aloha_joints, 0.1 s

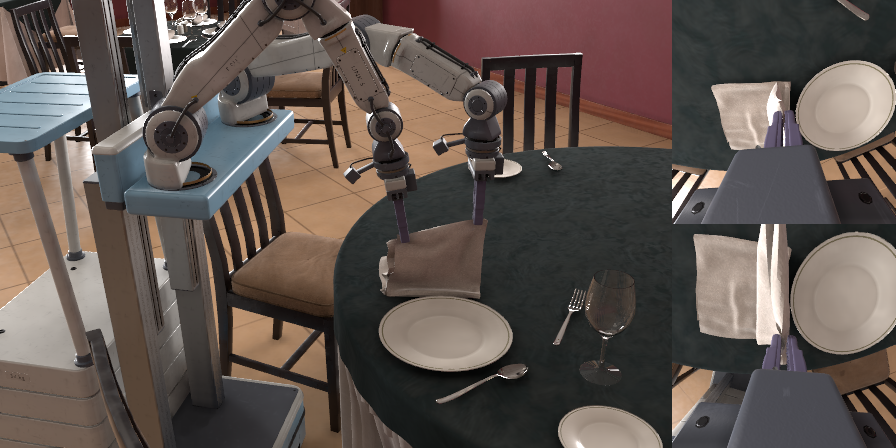R joints -16 37 116 1 17 1, 693 -68 160, 15 5 -99, 24 -97 -1, 7. L joints -20 64 50 0 67 34, 834 -18 186, -1 0 -100, 24 -97 0, 2. Torso joints 766. Camera 914 -1396 839, -24 87 -44, 97 25 -4
[-0.350, 1.125, 0.864, 0.003, 1.165, 0.593, 0.03, -0.275, 0.654, 2.024, 0.009, 0.303, 0.023, 0.09, 0.766]

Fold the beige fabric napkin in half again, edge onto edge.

[-0.364, 1.158, 0.826, 0.001, 1.163, 0.607, 0.04, -0.255, 0.700, 2.020, 0.011, 0.260, 0.001, 0.07, 0.766]
